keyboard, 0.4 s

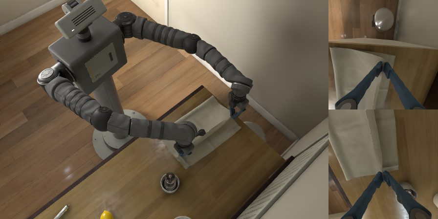R 74 1229 414, -1 100 1, 58 1 -81, 2. L 356 1230 617, 8 99 -11, 58 -14 -80, 1. Camera 1315, -1 88 47, 100 1 0

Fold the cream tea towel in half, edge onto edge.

R> d1 f2 s1 x1 L> d1 f1 s1 x1
